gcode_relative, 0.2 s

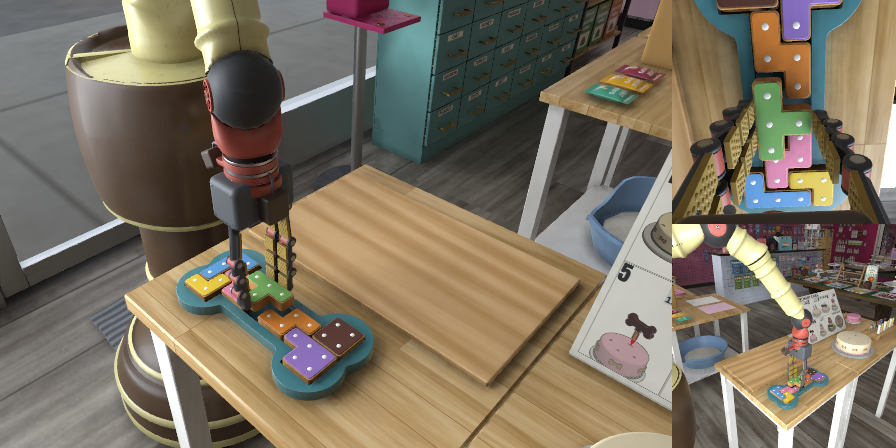R 434 -453 55, 0 0 -100, -41 -91 0, 50. Camera 713 -966 569, -26 77 -58, 94 33 1

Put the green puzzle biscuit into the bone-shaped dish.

G91 G1 X0.7 Y-0.7 Z-0.1 A0.0 B0.0 C0.0 S44.1
